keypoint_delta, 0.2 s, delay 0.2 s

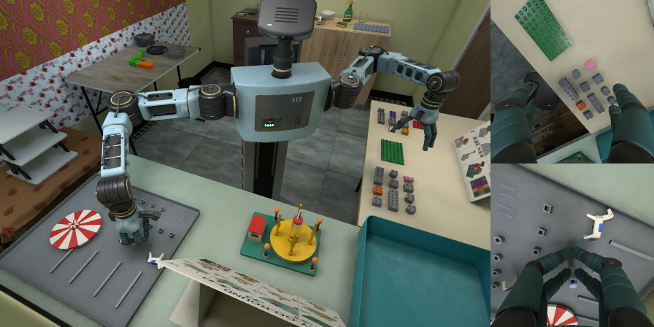R -324 720 426, 0 100 0, -1 0 -100, 0, tips 19 -5 130, 19 6 130, -19 11 131, -19 -9 131. L 640 597 784, -1 100 -1, 54 0 -84, 112, tips 19 66 131, 19 -66 131, -19 -66 131, -19 66 131. Base. Camera 1575, 0 69 73, 100 -1 0

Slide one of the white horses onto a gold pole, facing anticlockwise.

R500495501499500500499500500t500508496i500487493m500484493r500516492 L500500500t500500500r500500500 B500500500
